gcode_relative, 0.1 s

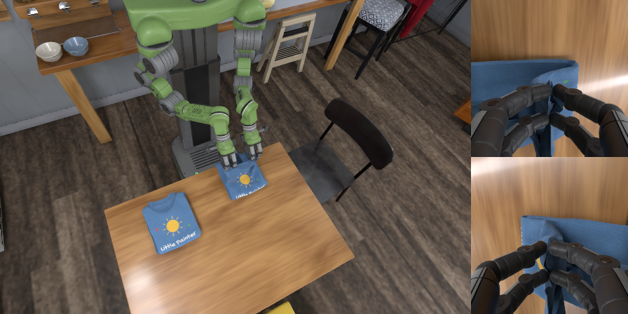R 470 -58 114, 47 0 -88, -88 0 -47, 0, tips 19 -9 144, 18 7 143, -18 8 144, -18 -8 144. L 470 71 115, 47 0 -88, 88 0 47, 0, tips 18 10 145, 18 -6 143, -18 -7 144, -18 7 144. Base. Camera 978 -345 1205, -43 27 -86, 43 90 6

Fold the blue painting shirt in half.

T1 G91 G1 X-6.8 Y0.2 Z-7.0 A0.0 B-2.0 C0.0 S0.0
T2 G91 G1 X-6.8 Y0.1 Z-7.5 A-0.1 B-1.8 C0.0 S0.1
